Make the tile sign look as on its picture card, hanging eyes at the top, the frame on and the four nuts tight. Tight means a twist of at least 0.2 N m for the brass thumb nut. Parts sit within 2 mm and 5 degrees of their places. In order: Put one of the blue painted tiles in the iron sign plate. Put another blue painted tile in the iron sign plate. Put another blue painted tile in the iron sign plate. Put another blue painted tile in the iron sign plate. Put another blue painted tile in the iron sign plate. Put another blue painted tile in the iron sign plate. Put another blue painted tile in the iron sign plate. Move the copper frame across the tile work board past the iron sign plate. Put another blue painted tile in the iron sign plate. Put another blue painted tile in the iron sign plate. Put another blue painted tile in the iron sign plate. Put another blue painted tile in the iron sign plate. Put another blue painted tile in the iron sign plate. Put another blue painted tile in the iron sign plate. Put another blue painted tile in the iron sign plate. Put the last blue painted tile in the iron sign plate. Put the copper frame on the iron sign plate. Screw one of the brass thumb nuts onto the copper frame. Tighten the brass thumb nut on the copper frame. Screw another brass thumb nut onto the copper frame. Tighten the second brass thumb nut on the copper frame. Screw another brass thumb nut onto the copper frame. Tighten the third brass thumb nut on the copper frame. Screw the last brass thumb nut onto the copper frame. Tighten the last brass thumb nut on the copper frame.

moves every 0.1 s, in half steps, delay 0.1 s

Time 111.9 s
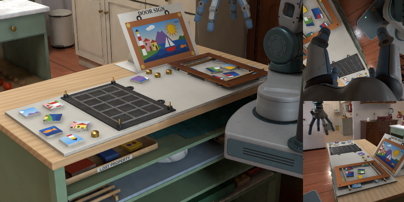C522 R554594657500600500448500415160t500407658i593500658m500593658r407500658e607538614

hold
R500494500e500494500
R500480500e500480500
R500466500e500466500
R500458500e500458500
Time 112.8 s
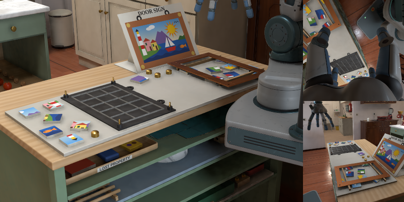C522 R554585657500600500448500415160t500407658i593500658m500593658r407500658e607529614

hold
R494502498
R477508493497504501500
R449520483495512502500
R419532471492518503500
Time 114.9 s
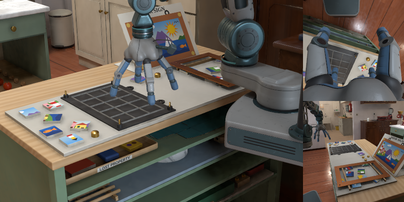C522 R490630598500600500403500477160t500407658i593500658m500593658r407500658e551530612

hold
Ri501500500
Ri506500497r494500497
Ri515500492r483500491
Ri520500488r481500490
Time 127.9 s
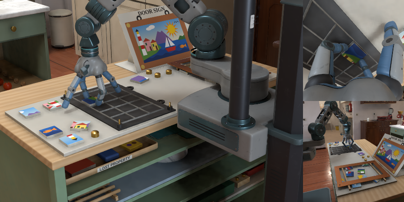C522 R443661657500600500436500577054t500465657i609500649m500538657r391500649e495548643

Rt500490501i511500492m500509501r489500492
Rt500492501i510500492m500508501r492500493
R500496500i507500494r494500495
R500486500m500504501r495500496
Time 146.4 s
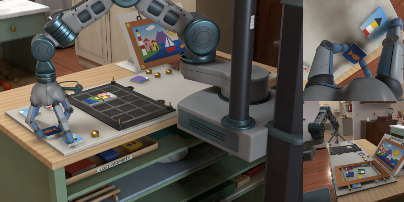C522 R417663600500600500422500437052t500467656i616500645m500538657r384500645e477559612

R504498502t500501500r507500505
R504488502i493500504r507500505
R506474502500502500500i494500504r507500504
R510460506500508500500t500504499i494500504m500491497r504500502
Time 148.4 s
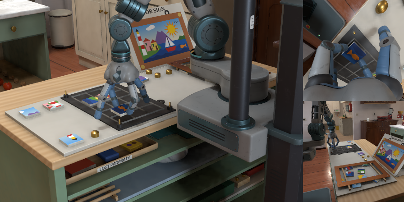C522 R472655622500600500436500577050t500466656i597500656m500536657r402500656e516533628

hold
hold
hold
hold
R499512502497498501500t500504499i501500499m500493498
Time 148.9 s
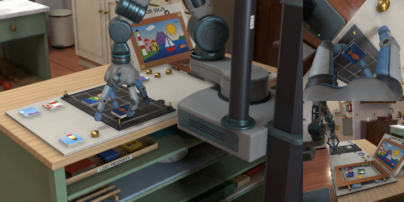C522 R472656622500600500436500577050t500466656i597500656m500536657r402500656e515534627

R498524504497498503500t500503499i503500498m500494498r498500499
R500524504i505500497m500495499r496500498
R499514502t500502500i507500497r494500497
R500508500i507500497m500496499r493500496
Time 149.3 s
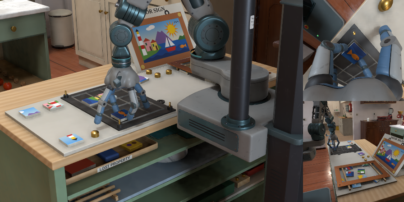C522 R472660623499600499436500576051t500466656i599500655m500536657r401500655e512535628

R498506499i506500497r494500496
R500504500t500503499i504500497r495500497
Ri503500498m500497499r496500498
Ri503500498r497500498
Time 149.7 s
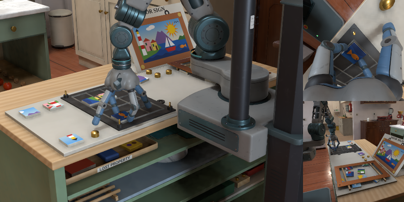C522 R472661623499600499436500577051t500465657i607500651m500535657r393500651e511535628

hold
Ri502500499m500497500r498500499
Rt500501500i501500500m500499500r499500500
Rt500499500i499500501m500499500r501500501
Rt500498500i498500501m500502500
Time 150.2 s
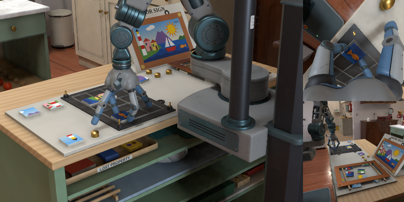C522 R472661623499600499436500576051t500465657i610500649m500536657r389500649e511535628

Rt500496500i499500500m500505500
Rt500493500i504500497m500508500r496500497
Rt500492501i510500493m500509501r491500493
Rt500492501i512500491m500509501r490500492
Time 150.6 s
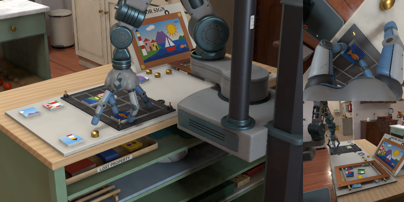C522 R472661623499600499436500576059t500461657i611500649m500539657r389500649e511535628

Rt500493501i510500492m500508501r490500492
R500498500t500494501i507500494m500507501r493500494
R501486498t500495501r495500496
R497472497t500499500m500501500r497500497
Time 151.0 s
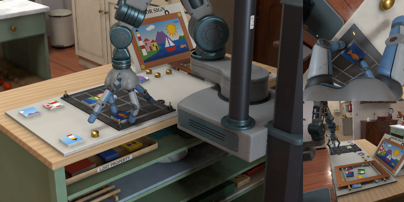C522 R472661623499600499436500576074t500454658i622500640m500546657r378500640e511535628

R491460490t500507498i499500501m500489498r501500501
R481458479t500504500i501500499m500496500r499500499
R467466465501500498500t500507499i499500501m500490498r501500501
R452480450t500499501i502500499m500502501r498500499
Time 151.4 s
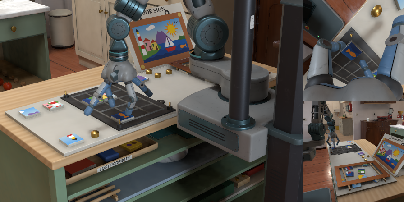C522 R469653620499600499436500576065t500458657i623500639m500542657r377500639e516533627

R438492435503502499500e455516466
R430498423
R424500417
R421500413500500500500
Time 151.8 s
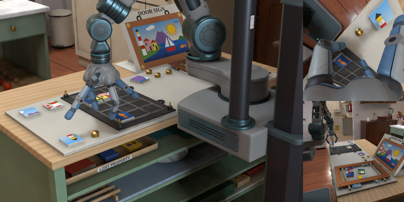C522 R456651606500600500436500577067t500457658i624500638m500543658r376500638e508536620

R422500416
R433502427
R446512441499502502500
R461520458
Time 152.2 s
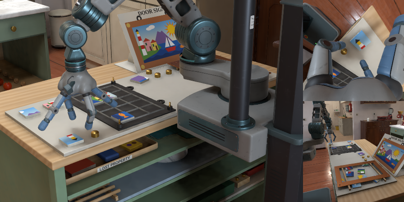C522 R440652589501600500436500577067t500457658i624500638m500543658r376500638e495541609

R475526472
R486522486
R496512494
hold
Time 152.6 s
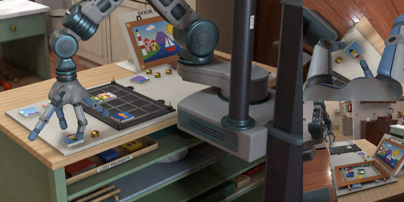C522 R436656584500600500437500578067t500457658i624500638m500543658r376500638e488546604

R500500500
hold
R499504502t500505500m500495500
R500520504500502500500
R500538504t500505500m500495500
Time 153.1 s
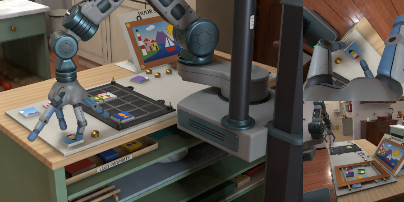C522 R435657584500600500437500578066t500458658i624500638m500542658r376500638e488546604

R500540504500502500500t500505500m500494500
R499528502t500501500m500498500
R502514501t500504499i499500501m500494498r501500501
Rt500508497i496500504m500488496r504500504
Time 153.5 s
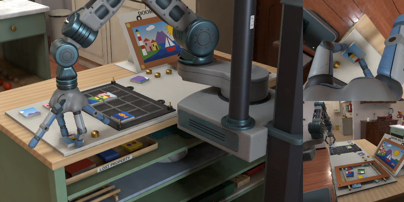C522 R435662585500600500438500578056t500463658i624500638m500538658r376500638e485548603

Rt500510497i493500506m500483495r507500506
Rt500510497i493500506r508500506
Ri493500506m500487496r507500506
R499510502t500508498i493500505m500490497r507500505
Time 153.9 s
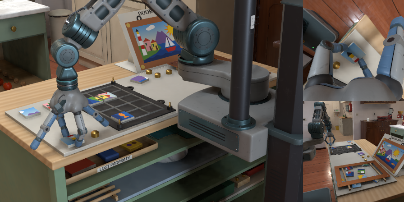C522 R435663584500600499438500578051t500464656i619500643m500534656r382500643e485549603

R499506502t500507499i493500505m500491498r507500505
R499504502t500506499i493500505m500492498r507500505
R499502502i493500505m500493498r507500505
R501494503i494500504r507500504
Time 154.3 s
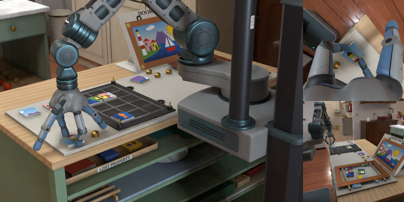C522 R435663584500600500438500578050t500464657i611500649m500534656r390500649e485549603

R501484503i498500501r503500502
R502470505500498500500i501500499r500500499
R503458514500494500500i500500499r501500500
R505454535500486500500i497500501
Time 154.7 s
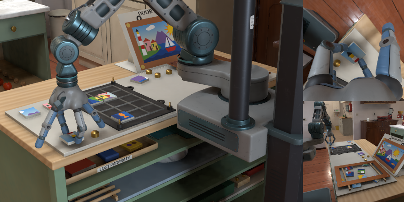C522 R436660585500600500438500578050t500465657i606500652m500534656r395500653e487547604

R509458556500476500500i495500503r505500503
R514470581500464500500i493500504m500493498r506500503
R520486603501454498500i494500503
R523496622501448498500i497500501
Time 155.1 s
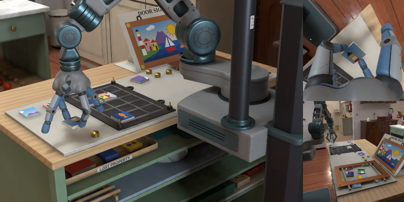C522 R437651596499600500425500567050t500465657i602500654m500534657r399500654e493542612

R526500630500442500500
R529500633500440500500i498500501r501500500
R529500635500440500500
R527500634502440501500
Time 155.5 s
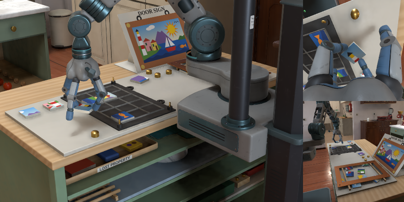C522 R443651622500600499405500531050t500465657i599500655m500535657r402500656e499541626

R527500634502440501500
R529500635503440499500
R528502637501440498500
R525502634500440500500
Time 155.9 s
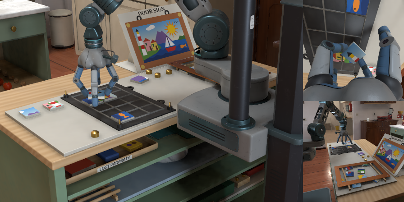C522 R449651650500600500401500488050t500465657i597500656m500535657r403500656e505542640

R525500627500444500500
R523500611502450501500
R520504593502458501500
R514512566502470501500
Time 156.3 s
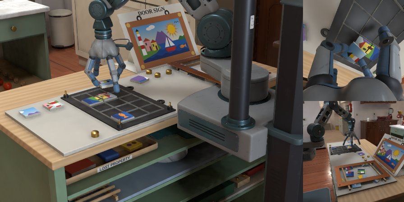C522 R454651677500600499413500450050t500465657i597500656m500535657r403500656e509545653

R508522542502480501500
R503524523502490501500
R502520510
R502512501
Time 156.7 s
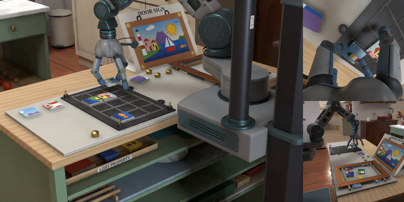C522 R456655687500600500423500436050t500465657i597500656m500535657r403500656e509549659

hold
hold
hold
R498512499t500504499i501500499m500494498r499500500
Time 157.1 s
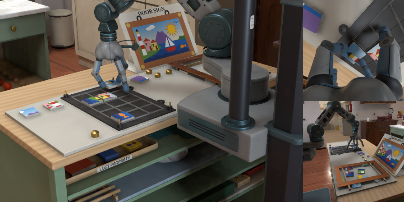C522 R456657687500600500423500436050t500465657i597500656m500535657r403500656e508549660

R496522500500498500500t500503499i503500498r497500499
R497522501i506500497m500495499r495500498
R500514500t500502500i507500497m500496499r494500497
R500510500i507500497r494500497
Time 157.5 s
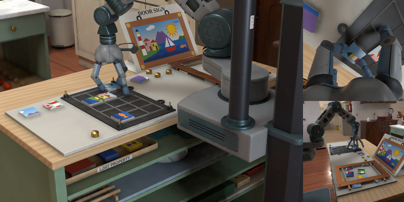C522 R456660687500600500424500436051t500465657i599500655m500535657r400500655e507551660

R500508500i505500497r494500497
Ri504500497m500497499r495500497
Ri504500498
Ri503500498r497500498
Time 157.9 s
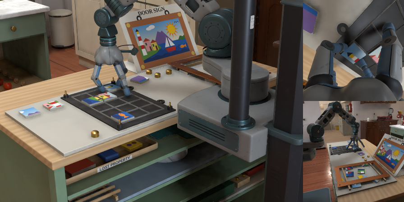C522 R456661688500600500423500436051t500464657i606500651m500535657r393500651e506552660

hold
R501504498i504500497
Rt500501500i502500499m500498500
Rt500501500i499500501m500500501r501500501
Rt500498500m500502500
Rt500495500m500504500
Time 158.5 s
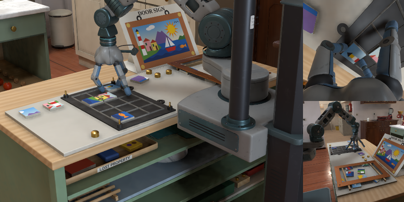C522 R456661688500600500423500436052t500464657i611500649m500536657r390500649e506552660

Rt500492500i503500498m500507500r496500497
Rt500492500i509500493m500509500r492500494
Rt500492501i509500493m500509501r488500491
Rt500493501i509500493m500508501r490500492
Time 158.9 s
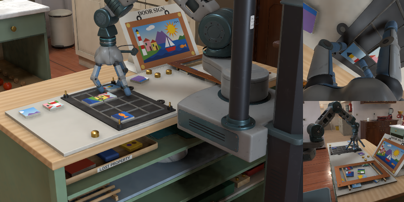C522 R456661687500600500424500436061t500459657i613500648m500540657r388500648e506552660

R502496501m500507501r492500494
R502486501t500495501i505500495
R506472502500504500500t500502500m500497500
R508460506500510500500t500510498i501500499m500486497r501500500
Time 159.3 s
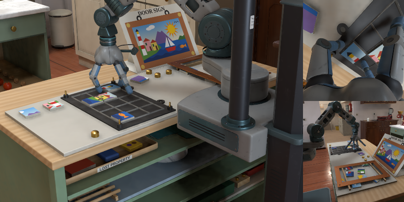C522 R456660687500600500424500436075t500453658i621500641m500547658r378500640e507551660

R514460514500520500500t500503499i502500498m500495499r499500499
R522466524500534500500t500510497i499500501m500485496r502500502
R535478536498552499500t500497501i502500499m500504501r498500498e533492516
R546488547498566499500
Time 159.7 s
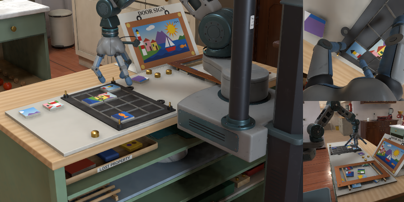C522 R459652690500600500415500447060t500460656i623500639m500538656r377500639e511547660

R553496554500576500500
R557500556500582500500
R557502556500584500500
R556502558500582500500
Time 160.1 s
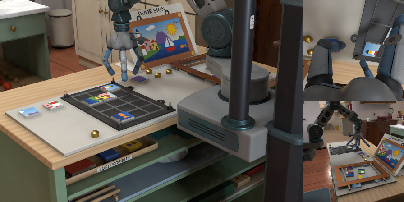C522 R469651701500600500400500498066t500457657i624500638m500542657r376500638e518546664

R550504551500572500500
R540510540500558500500
R529520529500542500500
R518528520500528500500
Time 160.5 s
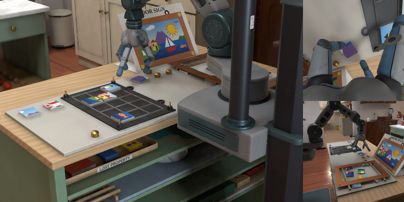C522 R480652711500600500413500549067t500457657i624500638m500543657r376500638e522546669

R511524511500514500500
hold
R502502501
R500500500500500500500
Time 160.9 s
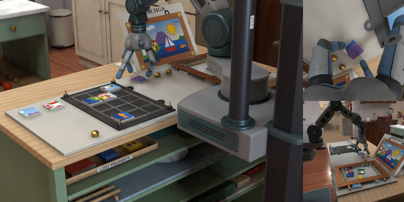C522 R483656714500600500420500560067t500457657i624500638m500543657r376500638e522548672

hold
hold
R500520500t500506500m500495500
R502538501500502500500t500501500m500498500
R502540501t500504499i499500501m500493499r502500501
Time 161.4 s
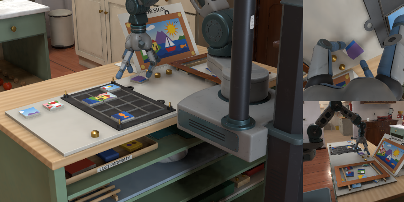C522 R483658714500600500420500560065t500458657i624500638m500542657r376500638e522549672

R501528498t500505500i500500499m500496500r500500499
R501514498t500504500r500500499
Ri501500499
Rt500504500m500496500r499500500
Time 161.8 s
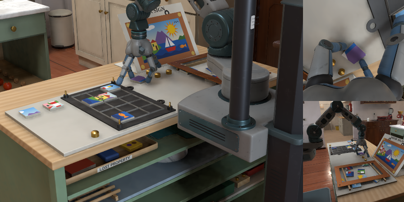C522 R483662714500600500421500561060t500461657i623500638m500540657r377500638e520551674

Rm500496500
hold
R500512500t500505500m500501500
R498508499
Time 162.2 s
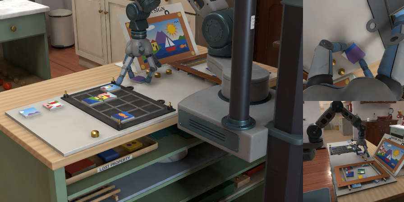C522 R483662714500600500421500561059t500461657i624500638m500539657r376500638e520551674

R498506499
R497502501t500503499i499500501m500496499
R497496501502500501500t500506498i495500504m500490498r503500502
R498484499t500508497i493500506m500486496r507500506
R498468495502504501500t500506498i493500506m500489497
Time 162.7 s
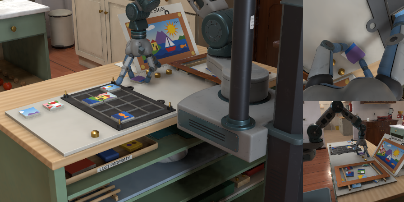C522 R483662714500600500421500561053t500465657i623500639m500537657r376500639e520551674

R496458488500510500500t500503500i493500505m500495499r507500505
R492458473500522500500t500502500i493500505m500498500r507500505
R488462456500538500500t500495502i507500494m500507503r493500494
R481472436500554500500t500496502i509500493m500506503r492500494
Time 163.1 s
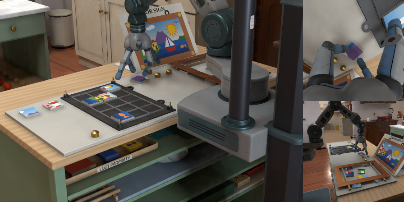C522 R482655711500600500426500567039t500470656i614500646m500528654r385500645e522546669

R473486418498570499500
R468496405498582499500i504500496m500502501r496500497
R467500397500590500500
R467500396500594500500i501500499e483480447
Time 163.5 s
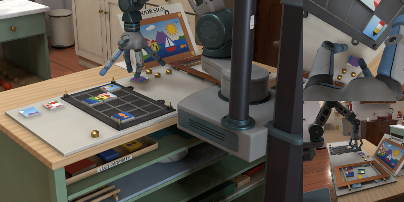C522 R477651695500600500465500594048t500466658i623500639m500533657r377500639e520540659

R466500393497594501500
R467500396497592501500
R467502397500588500500
R470502410500578500500
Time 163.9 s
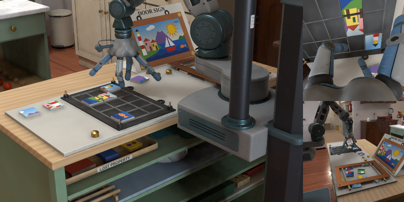C522 R470651673500600500532500595048t500466658i624500638m500534657r376500638e516536648

R476502427500564500500
R485508448498546499500
R489520465498530499500
R495526481499516502500
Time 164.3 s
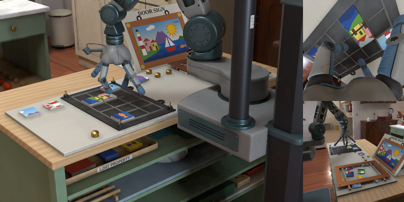C522 R465652657500600501572499569048t500466658i624500638m500534657r376500638e511535639

R499522493499506502500
R501512498
hold
hold
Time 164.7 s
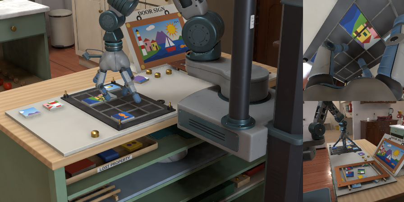C522 R464656655500600500577500564048t500466658i624500638m500534657r376500638e507536638

hold
R499488502t500490500m500510500
R499478502
R501474507500494500500
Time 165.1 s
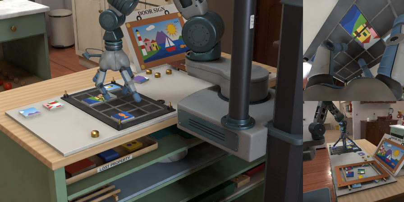C522 R464655655499600500577500564057t500461658i624500638m500538657r376500638e508536638

R506478518501484498500
R511486535501468498500
R519496553500454500500
R526500573500438500500
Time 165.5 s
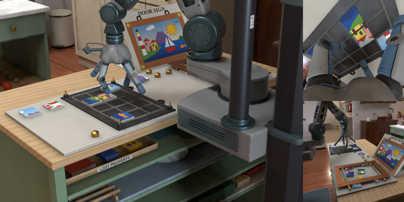C522 R465651660500600500565500576068t500456658i624500638m500543657r376500638e512534639

R528500589500424500500
R530500599500412500500
R534500605500408500500
R536500608500406500500
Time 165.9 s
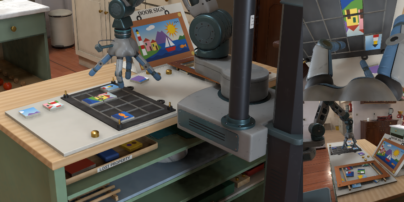C522 R472651679500600500514500599068t500456658i624500638m500543657r376500638e516536649

R534500607500406500500
R533500604500410500500
R529500597502416501500
R525506582502428501500
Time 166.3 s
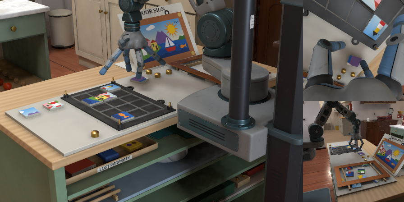C522 R479651701500600499450501587068t500456658i624500638m500543657r376500638e521541662

R519516564502444501500
R513524542502462501500
R508526527502476501500
R504518512
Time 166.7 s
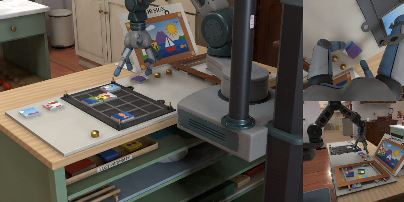C522 R482655713499600499422500562068t500456658i624500638m500543657r376500638e523546670

hold
hold
hold
R501520503t500505500m500490500
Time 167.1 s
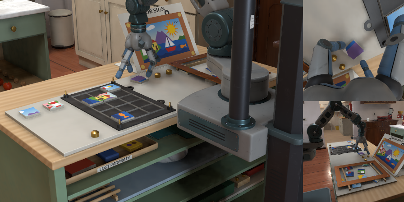C522 R483656714499600500420500560068t500456658i624500638m500543657r376500638e522548672

R502540505500498500500
R502542505t500505500m500495500
R501528503t500505500m500496500
R501514498t500505500m500500501
